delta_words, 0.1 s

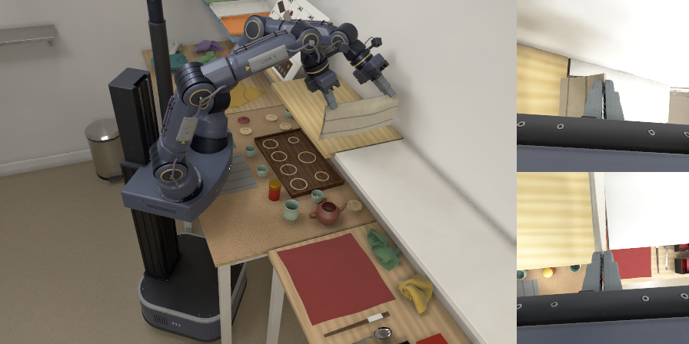R 238 636 1051, 45 89 0, 33 -17 -93, 2. L 427 639 1131, 68 61 -41, 24 -71 -66, 2. Base. Camera 1993, 2 65 76, 100 -3 0

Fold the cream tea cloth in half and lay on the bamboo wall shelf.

R right 14 down 7 near 2 tipaway 0 close 2 L right 15 down 7 near 3 close 2 B500500500
